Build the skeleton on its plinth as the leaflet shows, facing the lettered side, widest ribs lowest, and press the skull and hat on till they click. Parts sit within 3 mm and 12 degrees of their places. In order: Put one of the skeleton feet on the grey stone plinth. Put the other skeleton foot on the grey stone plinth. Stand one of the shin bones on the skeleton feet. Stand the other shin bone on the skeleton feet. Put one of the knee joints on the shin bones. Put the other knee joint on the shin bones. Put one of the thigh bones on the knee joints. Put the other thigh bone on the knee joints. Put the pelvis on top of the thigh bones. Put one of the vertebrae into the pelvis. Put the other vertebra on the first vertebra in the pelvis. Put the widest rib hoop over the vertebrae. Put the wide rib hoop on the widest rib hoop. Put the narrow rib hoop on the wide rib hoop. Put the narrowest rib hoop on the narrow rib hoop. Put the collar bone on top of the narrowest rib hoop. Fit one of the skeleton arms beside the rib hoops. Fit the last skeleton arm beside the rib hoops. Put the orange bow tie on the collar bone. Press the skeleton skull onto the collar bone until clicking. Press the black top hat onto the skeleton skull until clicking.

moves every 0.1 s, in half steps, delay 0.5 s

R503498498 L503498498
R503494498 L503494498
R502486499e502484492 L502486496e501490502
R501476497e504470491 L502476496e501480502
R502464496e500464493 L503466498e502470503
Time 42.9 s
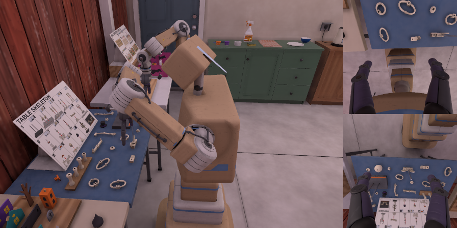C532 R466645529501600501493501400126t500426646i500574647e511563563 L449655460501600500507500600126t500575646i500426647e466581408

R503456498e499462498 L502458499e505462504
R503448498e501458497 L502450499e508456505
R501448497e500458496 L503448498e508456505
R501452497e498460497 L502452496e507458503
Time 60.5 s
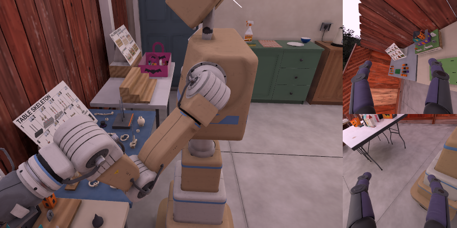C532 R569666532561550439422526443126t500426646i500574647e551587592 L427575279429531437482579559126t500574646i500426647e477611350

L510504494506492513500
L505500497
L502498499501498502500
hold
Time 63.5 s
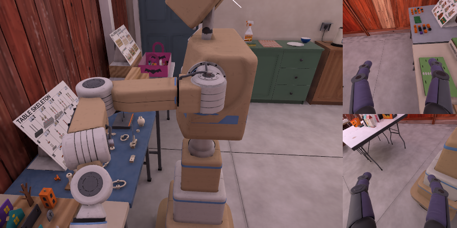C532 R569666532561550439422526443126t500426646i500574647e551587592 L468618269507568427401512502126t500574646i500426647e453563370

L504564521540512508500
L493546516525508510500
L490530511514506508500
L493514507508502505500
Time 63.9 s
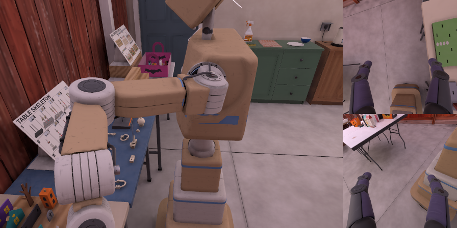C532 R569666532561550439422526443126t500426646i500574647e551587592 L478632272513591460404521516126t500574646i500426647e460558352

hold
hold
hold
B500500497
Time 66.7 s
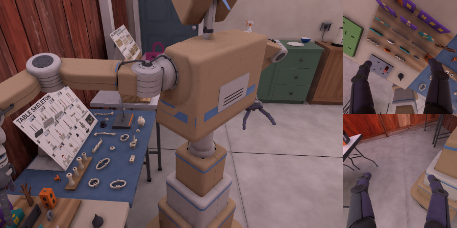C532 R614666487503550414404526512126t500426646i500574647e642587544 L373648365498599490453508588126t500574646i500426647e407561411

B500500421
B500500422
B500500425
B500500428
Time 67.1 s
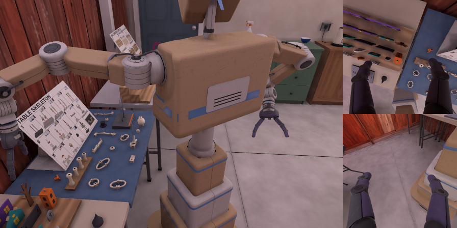C532 R620666466481550416410526536126t500426646i500574647e661587514 L356648409495599490476508597126t500574646i500426647e401561444

B500500431
B500500437
B500500439
B500500444
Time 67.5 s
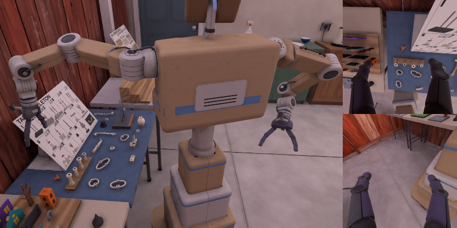C532 R620666445461550423422526557126t500426646i500574647e672587481 L351648454493599492501508600126t500574646i500426647e403561478

B500500449
B500500455
B500500460
B500500466
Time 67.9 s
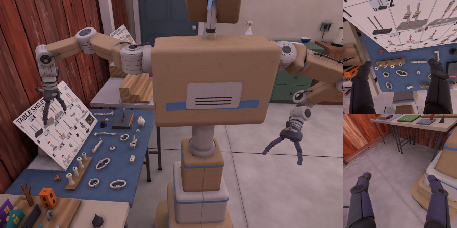C532 R617666428446550433435526572126t500426646i500574647e675587452 L355648493491599493522508597126t500574646i500426647e411561505

B500500472
B500500478
B500500484
B500500490
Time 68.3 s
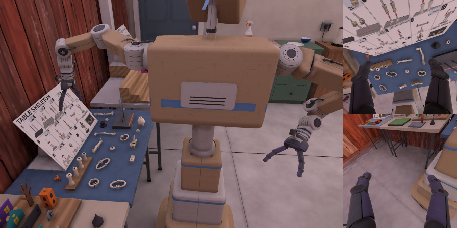C532 R612666415436550442448526581126t500426646i500574647e673587430 L363648521490599495537508593126t500574646i500426647e420561524

hold
B504502499
B511507500
B519512501
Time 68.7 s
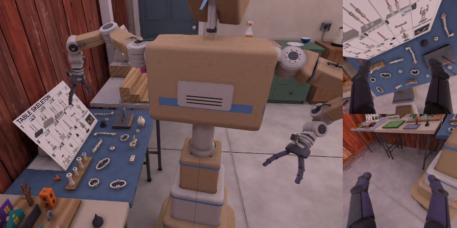C532 R608666408431550448455526585126t500426646i500574647e671587418 L370648536490599496545508589126t500574646i500426647e427561534

B526515500
B532519500
B538523500
B542526500
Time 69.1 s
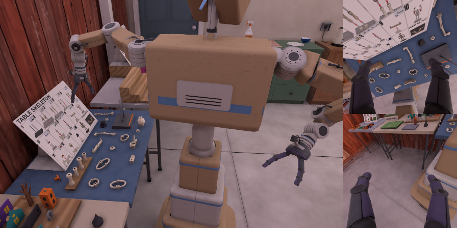C532 R607666407430550450457526586126t500426646i500574647e670587416 L372648540490599496547508588126t500574646i500426647e429561537

B546528500
B547528500
B548529500
B548529500
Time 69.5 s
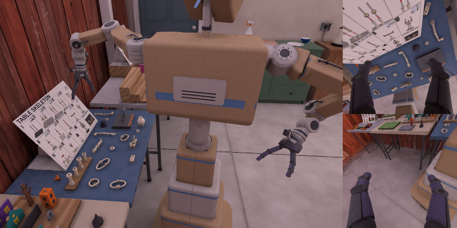C532 R603666420430550450457526586126t500426646i500574647e666587428 L368648552490599496547508588126t500574646i500426647e425561549

B545528500
B543526500
B538523500
B533520500
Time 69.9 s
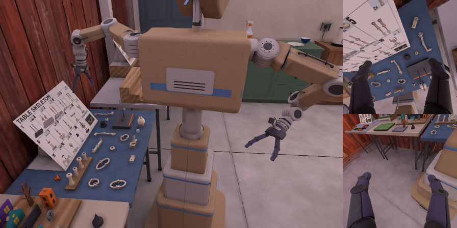C532 R596666442430550449457526586126t500426646i500574647e659587450 L361648574490599496547508588126t500574646i500426647e418561571

B526516500
B519511500
B512507499
hold
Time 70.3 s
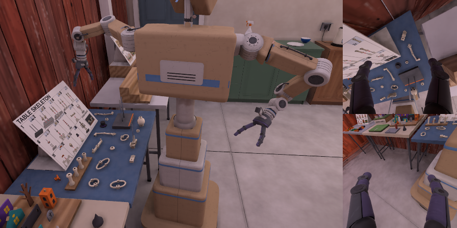C532 R589666464430550449457526586126t500426646i500574647e652587472 L354648597490599496547508588126t500574646i500426647e411561593

hold
hold
hold
hold
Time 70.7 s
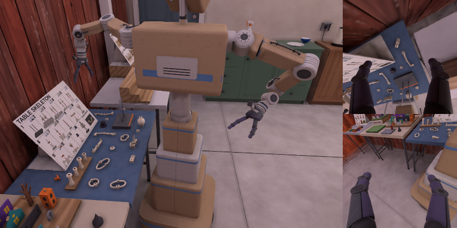C532 R585666477430550449457526586126t500426646i500574647e648586485 L349648610490599496547508588126t500574646i500426647e407560606

R500500500 L500500500
R501508497e502506503 L501506497e501512502
R501518497e505514508 L501516497e501528502
R501530497e506526510 L501528497e501542502
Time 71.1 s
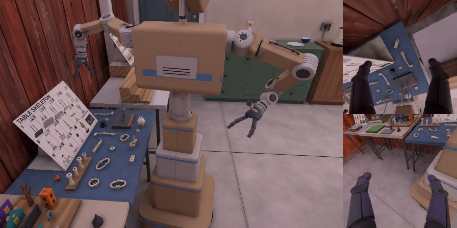C532 R585666478430550450457526586126t500426646i500574647e647587486 L349648611490599496547508588126t500574646i500426647e406560608

R501542497e503538508 L502540499e501550502
R502548499e498548504 L502548499e501552502
R502544499e498544501 L501542497e500546500
R499540498e502540503 L500538496e500546500
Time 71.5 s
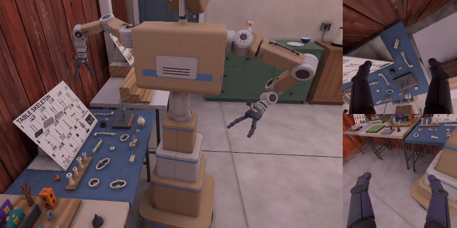C532 R585667478430550450457526586126t500426646i500574647e647587487 L349649611490599496547508588126t500574646i500426647e406562608

R501536497e504536507 L501536497e501546502
R501538497e504536507 L500536500e501544502
R499540498e504538507 L500538500e501546502
R499544498e503542505 L501542497e501550502
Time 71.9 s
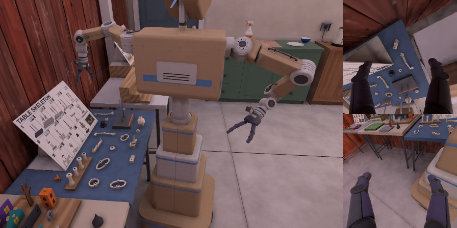C532 R585676478430550450457526586126t500426646i500574647e648595488 L350658611490599496547508588126t500574646i500426647e407572608

R501544497e501544506 L501542497e501550502
R502542499e501542506 L501540497e501548502
R502536499e504536507 L501536497e501542502
R501538497e504536507 L501536497e501544502
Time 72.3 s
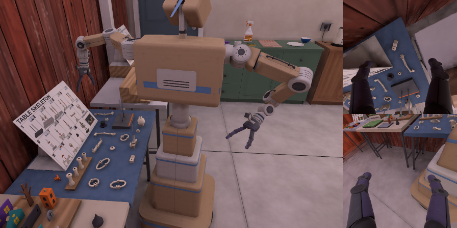C532 R585686478430550450457526586126t500426646i500574647e648606489 L349668611490599496547508588126t500574646i500426647e407585609

R501540497e503538508 L499538498e499548503
R500536500e503534508 L499534498e501544502
R500530500e505528508 L501528497e501538502
R502520499e510516515 L502518499e502530503
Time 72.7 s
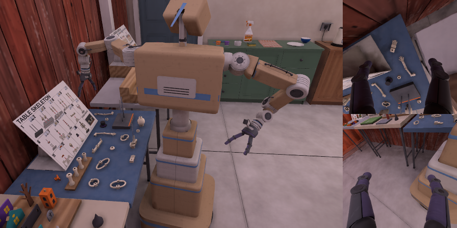C532 R585695478430550450457526586126t500426646i500574647e649613490 L349677611490599496547508588126t500574646i500426647e407593609

Re507504512 Le504518502
hold
hold
hold
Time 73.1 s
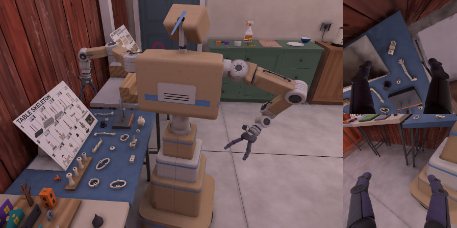C532 R585703478430550450457526586126t500426646i500574647e649621491 L349685611490599496547508588126t500574646i500426647e407603610

hold
L492506495500506500500t500495500i500506500
L485516491502512499500t500488500i500512500e483504487
L480534484502520496500t500488500i500512500e472504478
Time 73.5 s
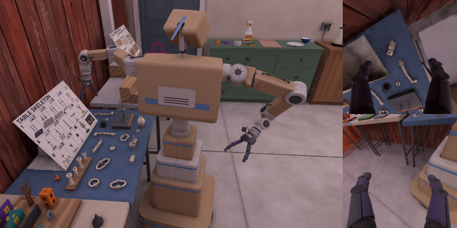C532 R585706478430550449457526586126t500426646i500574647e651623494 L349688611490599496547508588126t500574646i500426647e407607610

L478550476504528495500t500490500i500511500e460510471
L482554464502530492500t500493500i500511500e451512462
L488548458501530487500t500495500i500511500e447518453
L493534462500522488500t500495500i500511500
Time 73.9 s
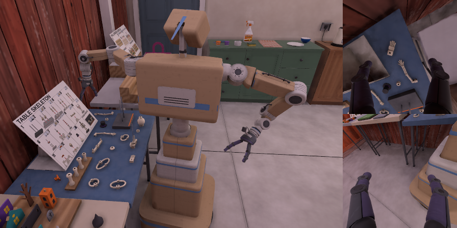C532 R585706478430550450457526586126t500426646i500574647e651623493 L349689611490599496548508587126t500573646i500428647e406607610

L497522473499514494500t500494500i500511500
L501516487501506497500t500493500i500511500
L501512494t500492500i500511500
L500506496500500500500t500492500i500512500
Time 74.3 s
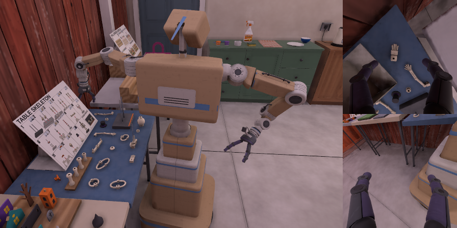C532 R585706478430550450457526586126t500426646i500574647e651623493 L345699606494600499564504577099t500559646i500443647e398609603

L501504497t500492500i500512500
Lt500492500i500510500
L502498499t500492500i500506500
Lt500489500i500504500
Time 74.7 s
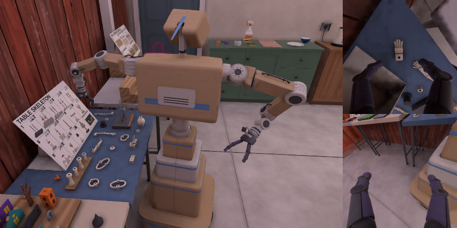C532 R585706478430550450457526586126t500426646i500574647e651623493 L344705600500600499573500568079t500552646i500456647e392613597

Li500502500
Lt500492498i500514496
Lt500495500i500500499
Lt500497500i500498500
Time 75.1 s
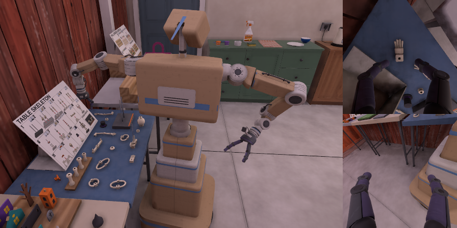C532 R585706478430550450457526586126t500426646i500574647e651623493 L344707600500600499573500568055t500542646i500469647e391614596

L502496499
hold
hold
L502498499
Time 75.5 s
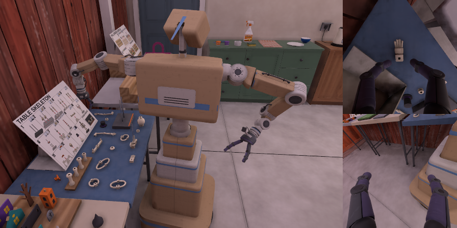C532 R585706478430550450457526586126t500426646i500574647e651623493 L344707600500600499573500568039t500531646i500475646e391614596

hold
L501504497
L500514496
L500522496
L501526497
L501522497
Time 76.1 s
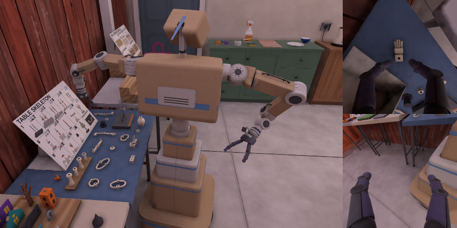C532 R585706478430550450457526586126t500426646i500574647e651623493 L344707600500600499573500568037t500528646i500474646e392614596

L499516498
L499512498
L501508497
L502504499
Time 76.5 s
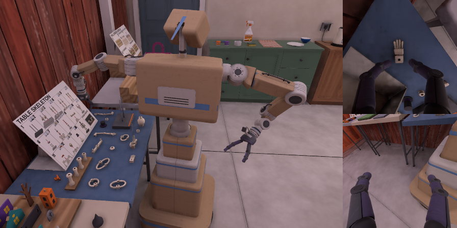C532 R585706478430550450457526586126t500426646i500574647e651623493 L344711600500600499573500568037t500528646i500474646e391617595

hold
hold
hold
Lt500495500i500504500
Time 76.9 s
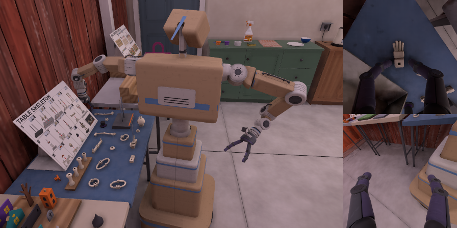C532 R585706478430550450457526586126t500426646i500574647e651623493 L344715600500600499573500568037t500528646i500474646e390619593

L498500501
Lt500495500
Lt500495500i500504500
Lt500495500i500504500
Lt500495500i500504500
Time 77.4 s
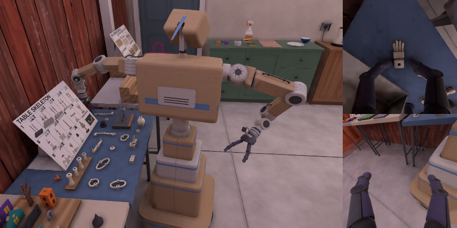C532 R585706478430550450457526586126t500426646i500574647e651623493 L344716600500600499573500568037t500527646i500474646e390620593

L500500496t500495500i500504500
Lt500495500i500504500
Lt500495500i500504500
Lt500497499i500504499
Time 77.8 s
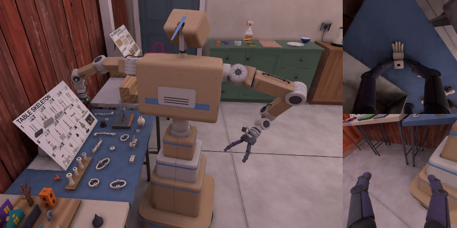C532 R585706478430550450457526586126t500426646i500574647e651623493 L344715600501600499573500568027t500522646i500478646e390620593

L499500498t500491496i500514495
L499492498t500485493i500523490
L503480501t500484493i500524489
L512464504500512500500t500483493i500525489
L522450510499526498500
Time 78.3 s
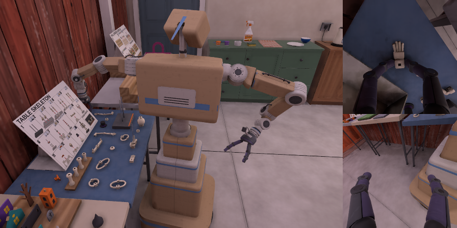C532 R585706478430550450457526586126t500426646i500574647e651623493 L344715600501600500573500568019t500517646i500481647e390620593

L538440512496544498500e540466546
L549438507493558497500e546454551
L547448492492558495500e539458539
L538462474493552497500e532468529
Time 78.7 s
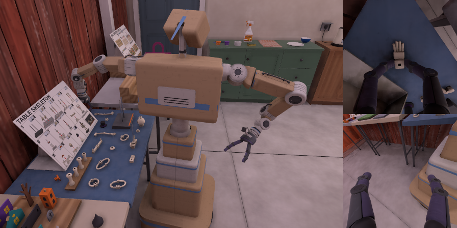C532 R585706478430550450457526586126t500426646i500574647e651623493 L344714600500600499573500568016t500516645i500483646e391618594

L532470461496548498500e528474522
L530472458501546497500e520470513
L529470460503546498500e515462509
L529466468504544500500e515460505
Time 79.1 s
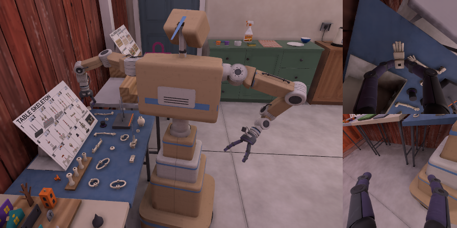C532 R585706478430550450457526586126t500426646i500574647e651623493 L352702602501600497590501543016t500516645i500483646e399611604

L529462475506542499500e514452503
L529458482505540497500e513456501
L524462490502532496500e514470503
L518470496501526497500e514474503
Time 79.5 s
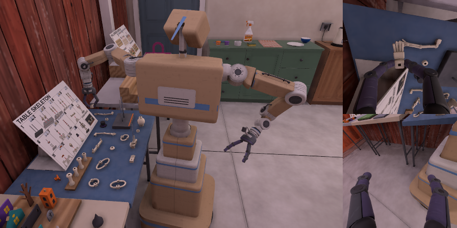C532 R585706478430550450457526586126t500426646i500574647e651623493 L359695595500600495600500507016t500516645i500483646e405604609

L512482497501518497500e506478499
L508492497501512497500e504482500
L503500498500506500500
L502504499
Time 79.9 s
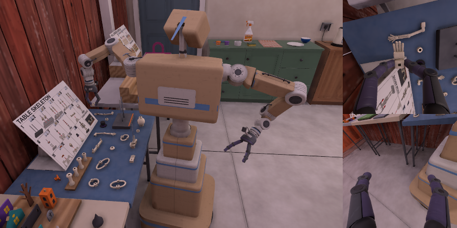C532 R585706478430550450457526586126t500426646i500574647e651623493 L366687590499600499597500475016t500516645i500483646e408595609

L501502497
hold
hold
hold
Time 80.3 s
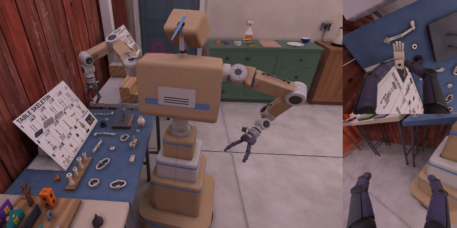C532 R585706478430550450457526586126t500426646i500574647e651623493 L369683589501600500592499461016t500516645i500483646e410590609

B501497503
B502489513
B504478528
B506468541
B508458553
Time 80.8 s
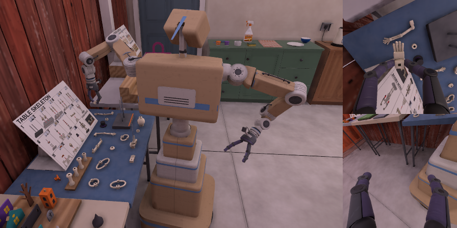C532 R585706478430550450457526586126t500426646i500574647e651623493 L369684589500600500592500460016t500516645i500483646e410590609

B509451561
B511445568
B512443572
B512444571
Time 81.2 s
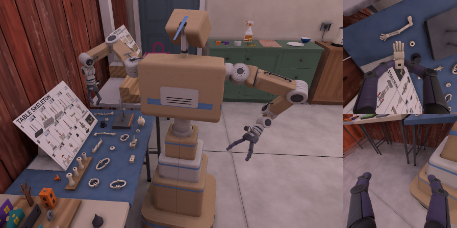C532 R591706481432550447453526584126t500426646i500574647e657623499 L371685583501600500593499464016t500516645i500483646e412590605

B511445569
B510450562
B508458552
B506468540
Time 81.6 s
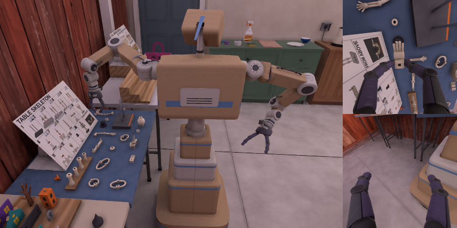C532 R624706498445550434437526573126t500426646i500574647e687623534 L387684552501600500599499484016t500516645i500483646e423590579

L496502498 B504479526
B501490512
hold
hold
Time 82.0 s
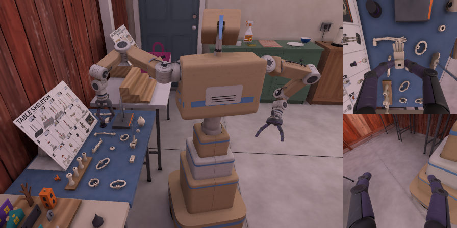C532 R650706521459550424423526559126t500426646i500574647e704623566 L408684526500600500600500504016t500516645i500483646e437590561

hold
hold
hold
hold
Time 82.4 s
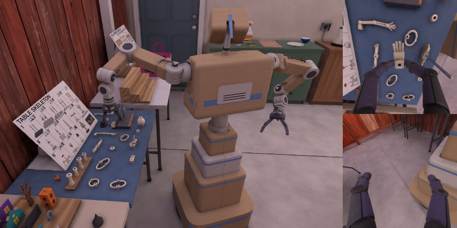C532 R658706530464550421420526554126t500426646i500574647e707623575 L415684519500600500599500511016t500516645i500483646e440590557

L501494497500490500500
L503490498500478500500
L504490500500462500500
L506490499500446500500
